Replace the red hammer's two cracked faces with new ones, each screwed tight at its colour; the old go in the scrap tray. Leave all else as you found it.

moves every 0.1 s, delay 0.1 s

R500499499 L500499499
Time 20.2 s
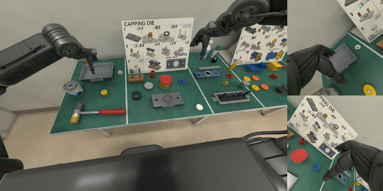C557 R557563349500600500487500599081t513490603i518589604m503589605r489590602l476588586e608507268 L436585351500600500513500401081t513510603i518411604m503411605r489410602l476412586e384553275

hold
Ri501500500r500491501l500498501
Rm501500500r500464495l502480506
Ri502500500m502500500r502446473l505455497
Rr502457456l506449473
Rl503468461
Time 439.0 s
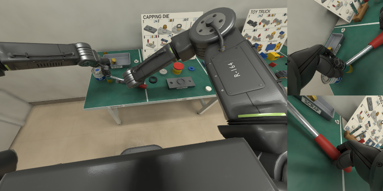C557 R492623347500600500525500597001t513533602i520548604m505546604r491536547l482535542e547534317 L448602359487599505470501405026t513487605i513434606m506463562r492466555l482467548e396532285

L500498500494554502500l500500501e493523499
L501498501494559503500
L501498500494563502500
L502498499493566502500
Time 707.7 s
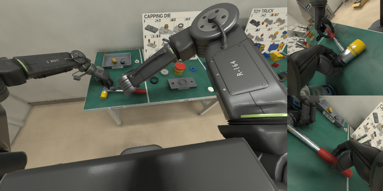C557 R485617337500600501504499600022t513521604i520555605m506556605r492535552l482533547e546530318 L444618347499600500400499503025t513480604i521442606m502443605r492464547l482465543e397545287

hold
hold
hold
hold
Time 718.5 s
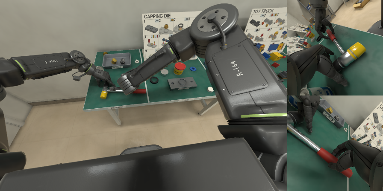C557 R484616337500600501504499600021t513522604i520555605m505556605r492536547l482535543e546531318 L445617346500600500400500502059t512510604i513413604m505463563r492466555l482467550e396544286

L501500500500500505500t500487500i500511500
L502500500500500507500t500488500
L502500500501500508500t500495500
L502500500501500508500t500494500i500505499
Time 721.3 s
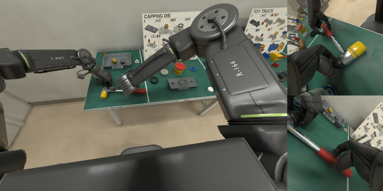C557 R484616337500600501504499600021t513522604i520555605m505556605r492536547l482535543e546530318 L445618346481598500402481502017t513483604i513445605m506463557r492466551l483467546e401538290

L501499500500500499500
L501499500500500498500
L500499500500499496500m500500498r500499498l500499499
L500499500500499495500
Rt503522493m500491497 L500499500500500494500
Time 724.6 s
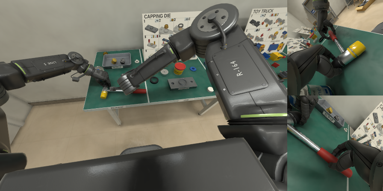C557 R484616337500600501504499600021t513522604i520555605m506556605r492536547l482535543e546530318 L444617346507600500400507502016t512482604i512444606m506462552r492464547l482465543e395547286

hold
L502499499
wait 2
Rt503516495i498493498m500493498 Lt503472491i506532485
Rt501506499i499498500m500497500 Lt501490498i502512497
Rt500499500i500501500m500501500 Lt500501500i500499500
Rt500499500i501501500m500501500 Lt500501500i500499500
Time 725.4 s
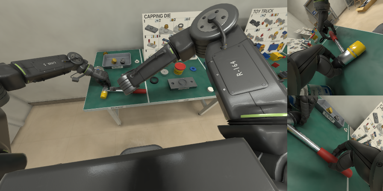C557 R484616337500600501504499600022t513521604i519556605m506556606r492536547l482535543e546530318 L444617346509600500400509502018t512483604i513443606m506462552r492464547l482465543e395548285

R502503499t500499500i501502500m500502500 Lt500501500i500498500
Rt500498500i500502500m500502500 Lt500501500i500498500
Ri500502500m500502500 Lt500502499i500497499
R501500499
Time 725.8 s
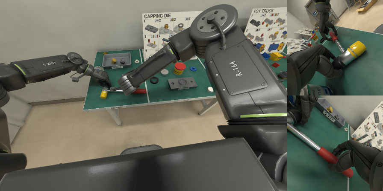C557 R485617337500600501504499600028t513518605i520558605m506559606r492536547l482535543e546531318 L444617346510600500401510502022t512486604i513440606m506462552r492464547l482465543e395548285

Rt500498500i500502500m500503500 Lt500503500i500495500m500501501r500501501l500500501
R500498499t500493500i500508500m500508500r500500503l500499501 Lt500506501i500491500m500501505r500502503l501502502
R501496499t500498500i500503500m500502500r500498505l501498505 L501498499t500502501i500495500r500501505l501502504
R501488499t500494500i500507500m499505500r500497504l500499503 L501493499t501505501i500493500m500500505l500501503
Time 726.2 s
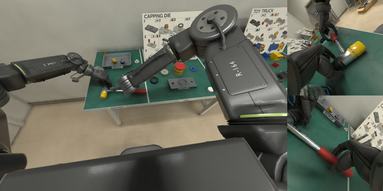C557 R484617336500600500504500600037t513515605i520564605m506565606r492536548l482535543e546531318 L444617346510599500401510502030t512490604i513433606m506463555r492466549l482466544e394548285

R501481499t500498500i500503500m499501500r500498504l500499505 L501486499t501501501i500498500m500500505r500500502l500500502
R501474499t500493500i500508500m500507500r500500503 L500479499t500506500i500493500r500500502l500500501
R501470500t500499500i500502500m500501500l501499503e507481495 L500475499t500502500i500497500m499500503l500500501
R503468500t500494500i500506500m500506500r500500502 L500471499t500507500i500493500r500500502l500500501
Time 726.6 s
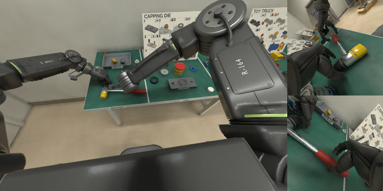C557 R485612336500600500504500600047t513510605i520570605m505569606r492534554l482533549e548528317 L444613346510599500401510502036t512494605i512427606m506463561r492466552l482467547e394547284

R505466500t500498500i500502500m500502500 L500469499t500503500i500497500r500500502l500500501
R510465500t500492500i500507500m500507500l500500501 L499466498t500508500i500492500r500500502l501500502
R517463500t500498500i500502500m500502500e521472488 L497464496t500504500i500496500
R525463500t500493500i500507500m500507500 L493463493t500508499i500492499
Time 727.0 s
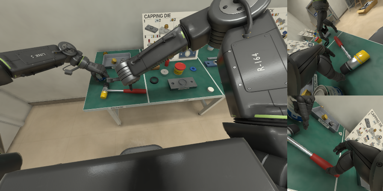C557 R486601337500600501504499600057t513505605i520575605m505574606r492534555l482533550e551522315 L444604346510599500401510502047t512501605i512420606m505463562r492466555l482467549e393542283

R532464500t500497500i500503500m500503500e535472484 L489463491t500504500i500496500l500500501
R538468499t500492500i500508500m500508500 L487464490t500508499i500493498
R541472500t500489498i500509499m500511499 L486467489
R542476500t500490498i499509499m500511499e545487484 L486471489
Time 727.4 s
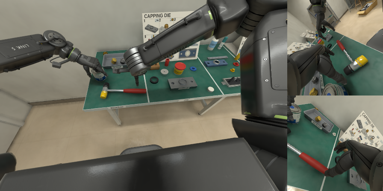C557 R496590337500600501503499600071t513498605i520582605m505581606r492534555l482533550e561512311 L440592343510599500401510502058t512508604i512413604m505463562r492466555l482467550e390537279

R541480500 L486474489
R539484500i500502500 L487477489
R535487499 L488481490
R525491499t500499500 L492487493
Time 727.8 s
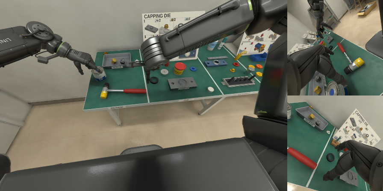C557 R508584337500600501504499600081t513490603i520589604m505589605r492534555l482533550e575509305 L436584340510599500401510502061t512511603i512411604m505463562r492466555l482467550e387534274

hold
L499497498
hold
hold
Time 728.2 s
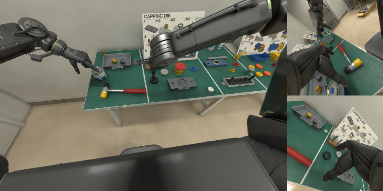C557 R513582337500600500504500600081t512489603i520588605m505590605r492534555l482533550e582509303 L434582339510599500401510502061t512511603i512411604m505463562r492466555l482467550e386533272

hold
hold
hold
hold
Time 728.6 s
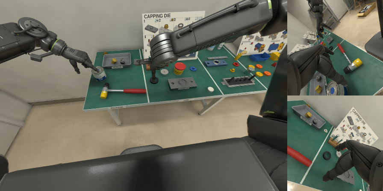C557 R513582337500600500504500600081t513489603i520588605m505590605r492534555l482533550e582509302 L434582339510599500401510502061t512511603i512411604m505463562r492466555l482467550e386533272

hold
hold
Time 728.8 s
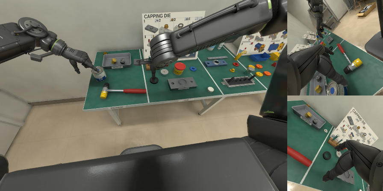C557 R513582337500600500504500600081t513489603i520588605m505590605r492534555l482533550e582509302 L434582339510599500401510502061t512511603i512411604m505463562r492466555l482467550e386533272

hold
hold
hold
hold
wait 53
done
